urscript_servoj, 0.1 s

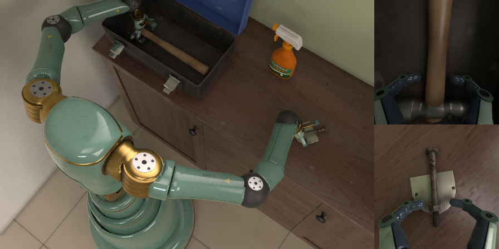R joints 73 65 -84 78 59 -60 155, 474 -418 16, 33 -29 -90, -66 -75 0, 32, tips 0 -22 84, 0 21 85. L joints 76 44 -82 72 -88 74 -156, 479 206 12, 0 -25 -97, -100 0 0, 36, tips 0 22 84, 0 -25 85. Torso joints 333. Camera -65 -473 1337, 25 26 -93, 60 -80 -6
servoj([1.2723, 1.1285, -1.4690, 1.3678, 1.0275, -1.0498, 2.7090]) # right
rq_move(157) # right
set_thumb([0.000, -0.022, 0.084]) # right
set_index([0.000, 0.021, 0.085]) # right
servoj([1.3215, 0.7766, -1.4272, 1.2496, -1.5356, 1.2853, -2.7253]) # left
rq_move(144) # left
set_thumb([0.000, 0.022, 0.084]) # left
set_index([0.000, -0.025, 0.085]) # left
set_torso([0.333])

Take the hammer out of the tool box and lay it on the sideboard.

servoj([1.2961, 1.1866, -1.4509, 1.4714, 1.0276, -1.1092, 2.7298]) # right
rq_move(156) # right
rq_move(160) # left
set_thumb([0.000, 0.021, 0.084]) # left
set_index([0.000, -0.020, 0.085]) # left
